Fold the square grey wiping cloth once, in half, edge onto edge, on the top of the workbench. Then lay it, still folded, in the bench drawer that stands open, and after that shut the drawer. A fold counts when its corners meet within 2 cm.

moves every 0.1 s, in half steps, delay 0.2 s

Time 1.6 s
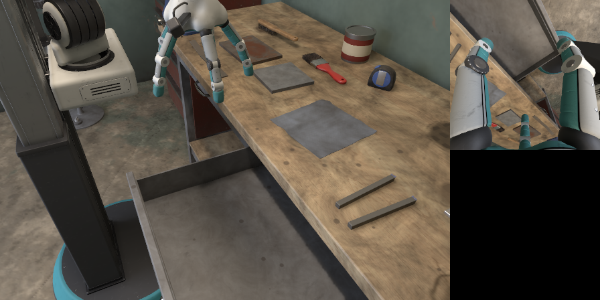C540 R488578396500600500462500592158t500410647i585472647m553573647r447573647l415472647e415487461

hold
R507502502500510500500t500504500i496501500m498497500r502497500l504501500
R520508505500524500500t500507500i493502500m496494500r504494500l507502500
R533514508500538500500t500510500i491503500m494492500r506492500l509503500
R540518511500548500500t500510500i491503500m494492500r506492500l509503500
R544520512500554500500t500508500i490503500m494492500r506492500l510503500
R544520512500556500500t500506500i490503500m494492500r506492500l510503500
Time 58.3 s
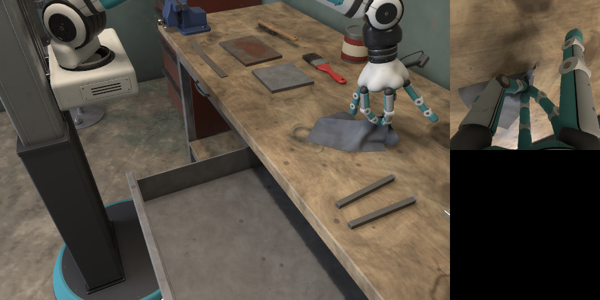C540 R594625421520596481433500426002t500492642i598468642m506508643r494507643l411471645e485536453

R497492503502496493500
R494480510504490483500
R491468514506484476500
R490464519508482473500
R492466518507482471500
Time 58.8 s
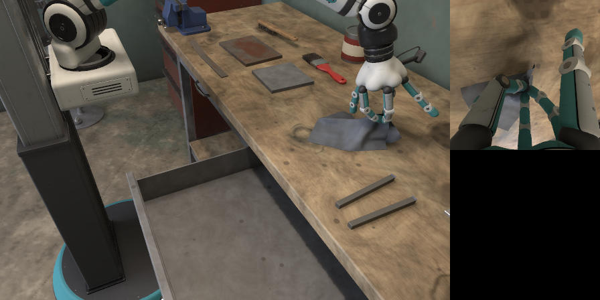C540 R594621423531594486439509422002t500492642i598468642m506508643r494507643l411471645e480527452

R492468516507482471500
R491470514506482474500
R493472512506484476500
R494478510504490483500
R497488503502496491500
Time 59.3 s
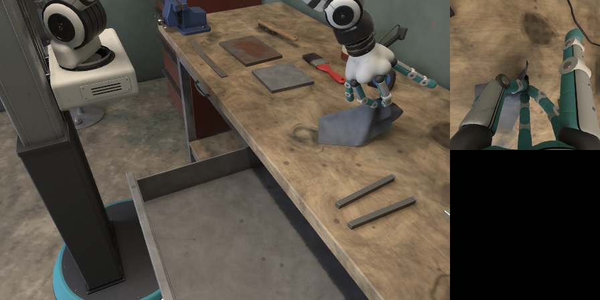C540 R593614428553585497455525414002t500492642i598468642m506508643r494507643l411471645e471516452

hold
hold
hold
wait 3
R493504487511500495500
R488510474524498488500
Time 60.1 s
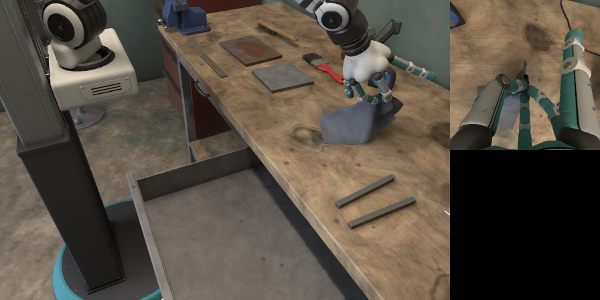C540 R593612428558581500459529414002t500492642i598468642m506508643r494507643l411471645e469514452

R487514462529498485500
R489514462531500484500
R487518464531500484500
R485520464531500484500
R485524463532504488500t500507496
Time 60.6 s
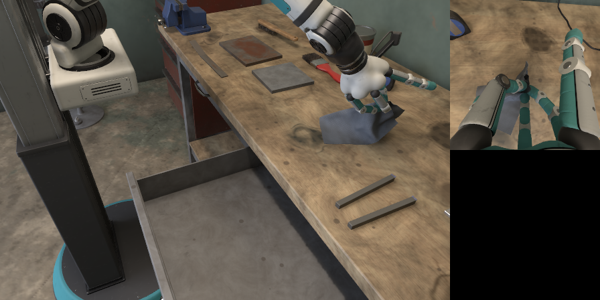C540 R591615421566573518464552423002t500492642i598468642m506508643r494507643l411471645e469517442

R484526461531508491500
R482530461531510491500
R481532463531510491500
R480528470525510494500
R482522476518510498500m495494496
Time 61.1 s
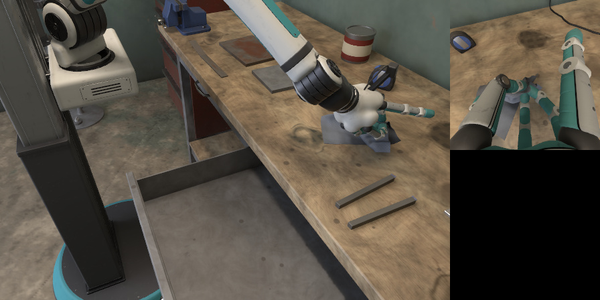C540 R587623411575558533466575443002t500492642i598468642m506507643r495507643l411471645e470525431

R481518482514510499500
R479518482512510499500r505494496
R479518482512510499500
R482518484510510500500
R487510491506506499500
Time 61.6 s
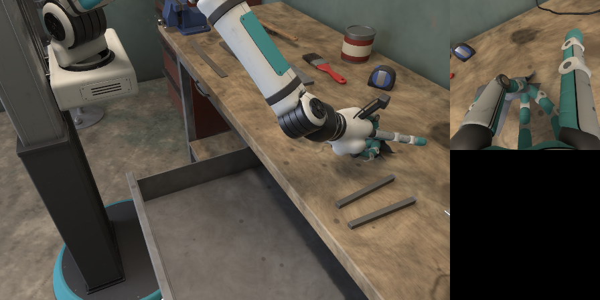C540 R583628405579552534464583458002t500492642i598468642m506507643r495507643l411471645e470529426

hold
hold
R499498502500500500500
hold
hold
R498498500
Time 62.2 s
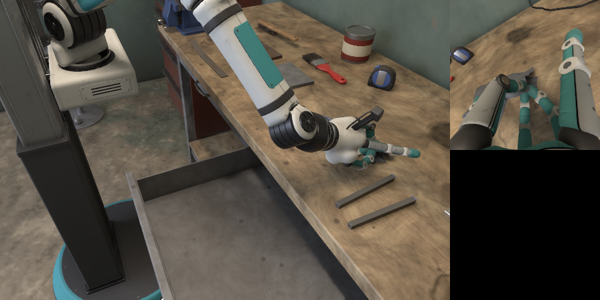C540 R581631403580549533462585464002t500492642i598468642m506507643r495507643l411471645e470530425

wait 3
R487498499500506500500
R474500494500512500500
R469498493500514500500
R469498493500514500500
R472500494500514500500
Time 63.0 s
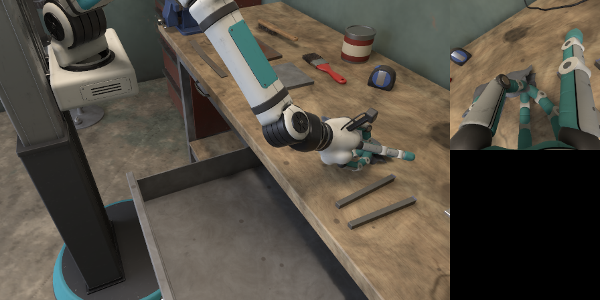C540 R577631402582549528460585467002t500492642i598468642m506507643r495507643l411471645e468527425

R474500494500512500500
R483500496500508500500
hold
hold
hold
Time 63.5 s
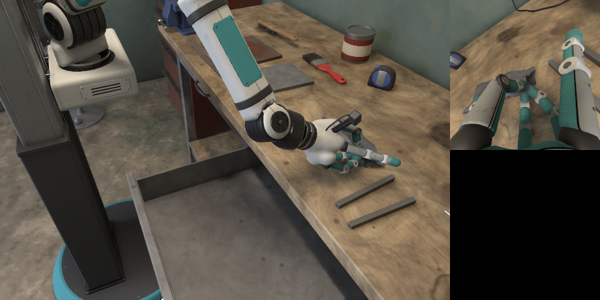C540 R573632400585549520457586471002t500492642i598468642m506507643r495507643l411471645e466523426

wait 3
Rt500506497i504499497m496495497r504495497l498499499
Rt500501500m499499500r501499500l489497494
Rt500492503i509497493m504506502r496506502l485495491
Rt500490504i515495487m505508503r494508503l482495489
Rt500490504m504508503r495508503l485495489
Rt500496502m502504502r497505502
Rt500497500m502503500r498504500
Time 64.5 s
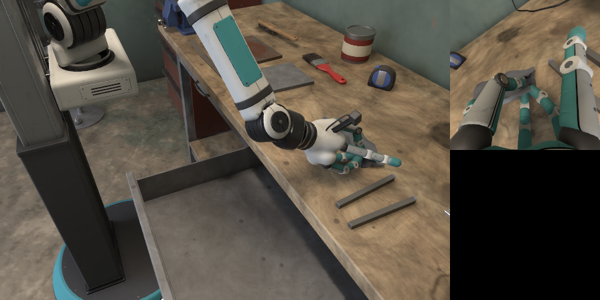C540 R573632400585549520457585471013t500485645i603467638m509511645r492511645l397466637e466524426

Rt500497500i507498494m502503500r498503500
hold
Ri504499496
Rt500498500i502499498m501501500r499501500
Rm501501500r499501500
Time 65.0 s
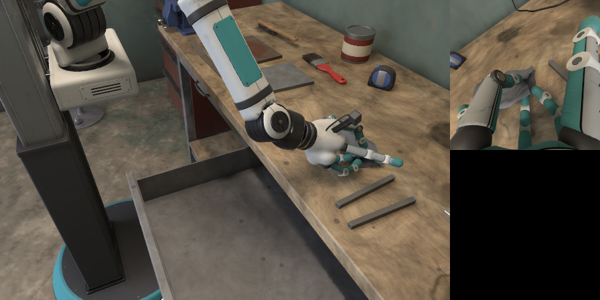C540 R573632400585549520457585471028t500478647i612464630m513518647r487518647l388463630e466524426

R487496499
R470492495
R461478493t500497500m502503500r498503500
R466460494t500496500m503503500
R476444502500500502500r498503500
R487436513499500506500
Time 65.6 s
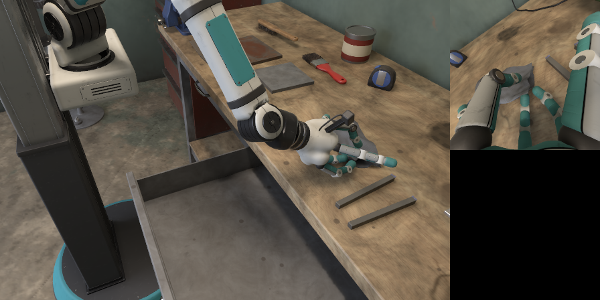C540 R567629399585549520457586471033t500475647i613463629m514520646r486519646l388463630e461519426

R494444526500500516500
R499466537499500531500
R502484543497500540500
R503492547495500540500
R504496549497500540500
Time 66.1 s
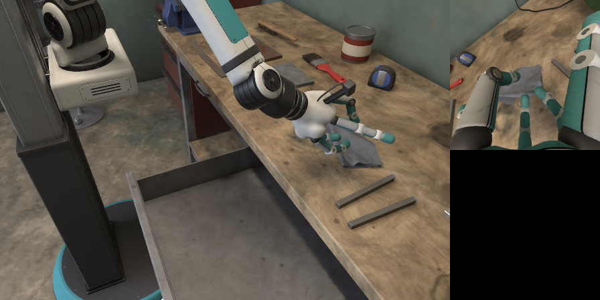C540 R564618403578560520447579471038t500473647i613463629m516521647r484522647l388463630e456510434

R504496549497502540500
R504500549497502540500
R504500550498502542500
R503502555497502546500
R504502559496502550500
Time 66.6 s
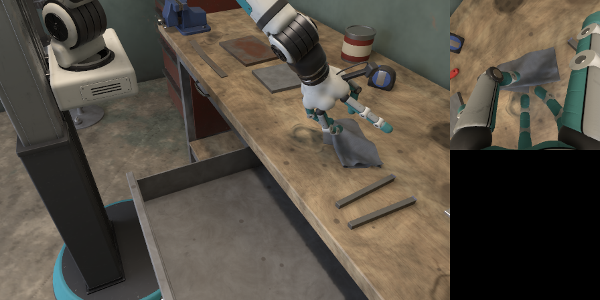C540 R565618417548586517420551469038t500473647i613463629m516521647r484522647l388463630e460508444

R504502561496502552500
R504502559498502550500
R502500549497502540500
R500500535497500530500
R498498519500500516500
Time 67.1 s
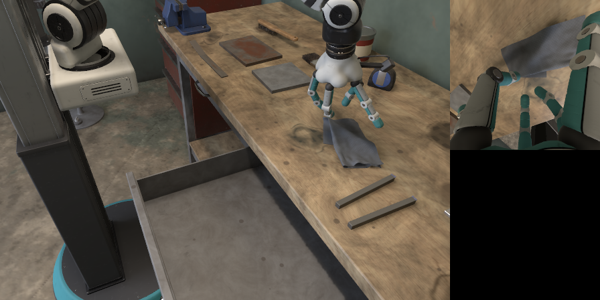C540 R566619433506599514405510470038t500473647i613463629m516521647r484522647l388463630e473518450

hold
R496498501500500500500
R498498500
hold
R498500500501500496500
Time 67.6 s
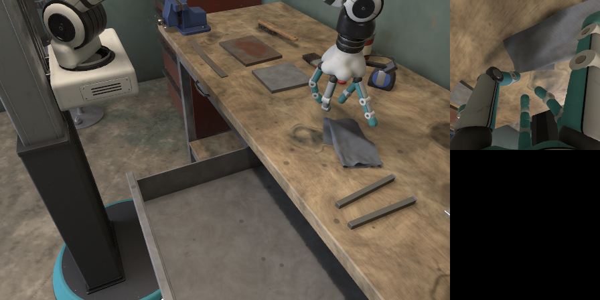C540 R566619436495599513405499470038t500473647i613463629m516521647r484522647l388463630e476521451

R496506493501504485500
R492510485500508475500
R489512482500510467500
R489514482500510465500
R489514482500510465500
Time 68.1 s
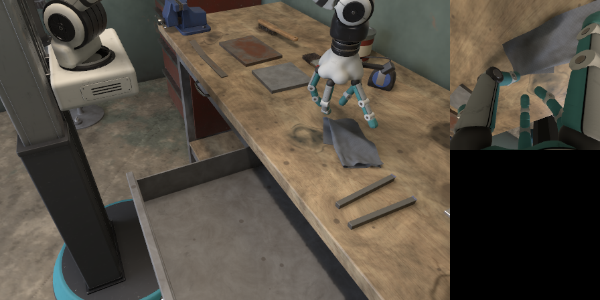C540 R566621435505599513404509472038t500473647i613463629m516521647r484522647l388463630e472517451

R491516482500512465500
R492516483502512465500
R490516484500510467500
R490514486499510471500
R493512489500508473500
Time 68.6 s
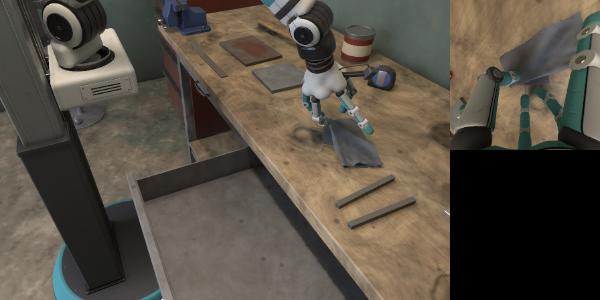C540 R565626429541591511411542483038t500473647i613463629m516521647r484522647l388463630e461508449

R496514491500506482500
R496518493
R500520498
R500520500
R500520502
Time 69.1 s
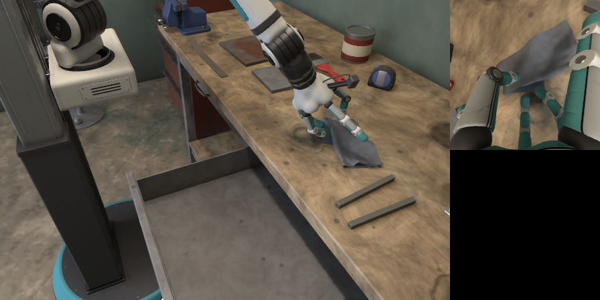C540 R564630427555583508418556488038t500473647i613463629m516521647r484522647l388463630e461508448

R500520502
R500514502
Rm500501500
hold
Rm500503501
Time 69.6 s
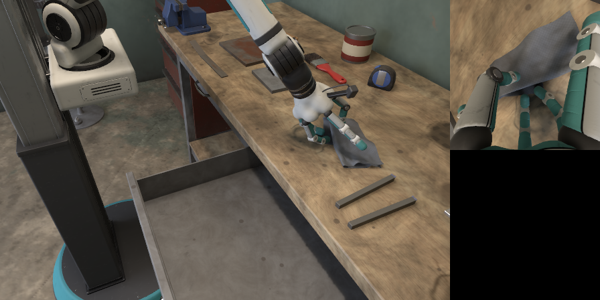C540 R565635427555583508418556488036t500473647i613463629m516520646r484520646l388463630e464510447

R498502500m500504501r499503501
R490502502m500504502
R479502507m501505502
R470502511r499504502
R468500512m501506502
R468502514m501507502r499505502
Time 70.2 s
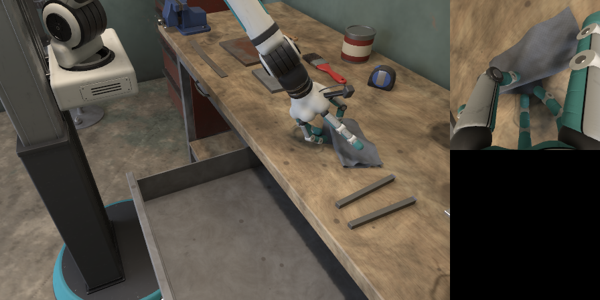C540 R562635427555583508418556487035t500473647i613463629m515519646r485520646l388463630e463509447

R471502515
R472502519m501507503
R474502521m501507503r498505502
R475502523m501508503
R475504523r497505502
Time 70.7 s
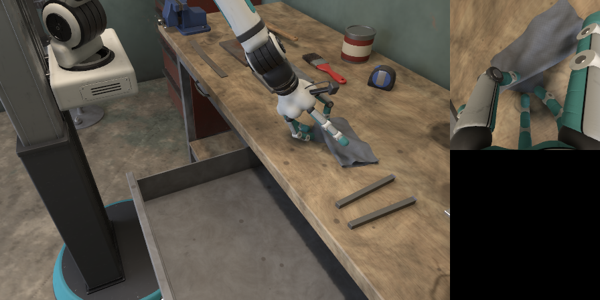C540 R555635432555583508418556487037t500473647i613463629m516520647r485521646l388463630e458505450

R477504524
R479504524m500508502
R486504518
Rm500509502r497505502
Rr496505502
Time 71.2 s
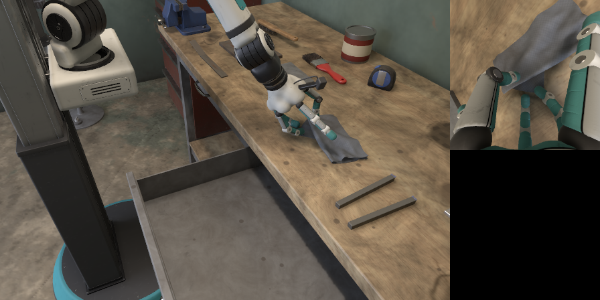C540 R550635437555583508418556487037t500473647i613463629m516521647r485522646l388463630e456503452

R497504503
Rm500509502
Rr496505502
R500496502504498501500t500498500m501511502r495507502
R505484503507494504500t500500499m501510502r495506502
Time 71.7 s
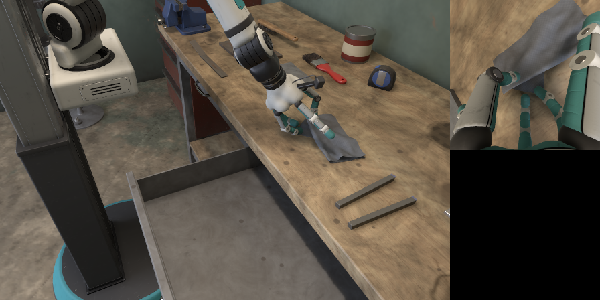C540 R550635437555583508418556487038t500473647i613463629m516521646r485522646l388463630e455503452

R507482502510492506500t500497499m503512501r494507501
R505488503508492506500t500499500m503505501r500500499
R502492501508492508500t500496501m503498499r500499499
R502494501507492511500m501494499r502498499
R504496501507492511500t500494500m502497499r499502499
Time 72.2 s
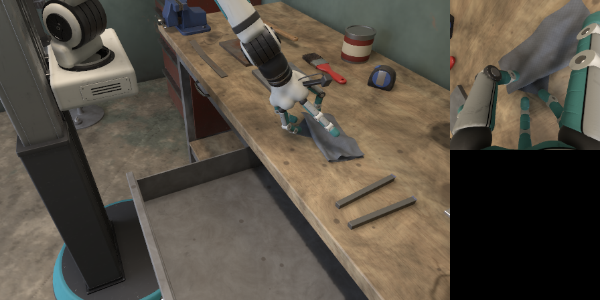C540 R551632438550585516416553486052t500470646i613463629m518532648r480528648l388463630e455503451

R503496503505492511500t500499499m500497499r501499499
R503496503505492511500t500497500m501501500r499502500
R503496503505492511500t500499500m501500500r500501500
R503498503501492512500t500496500m503503500r497504500
R505498505497496511500t500499500m501500500r499500500
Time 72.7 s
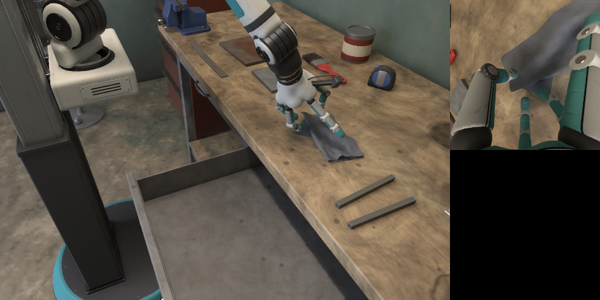C540 R552632439539589525412543481053t500465647i613463629m520528647r480528647l388463630e459506449

R506498507494498510500t500497500m502503500r498502500
R504498507492498510500t500499500m500501500
R504500507493498512500t500496500m502504500r498504500
R504502507493498512500t500499500m500501500r500501500
R506502507491498513500t500497500m502503500r498503500
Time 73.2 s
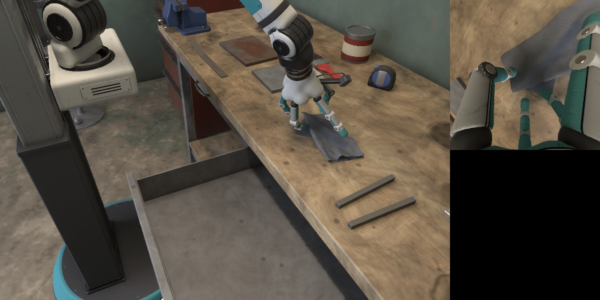C540 R554632441528594521408533477060t500462647i613463629m522531647r478531647l388463630e462507451

R506500507491498514500t500499500m501500500r499500500
R506502507489498515500t500496500m503503500r497503500
R506504507489498515500t500499500m500501500r499500500
R506504507487498515500t500497500m502503500r498503500
R506506507488498517500t500499500m500501500r500501500
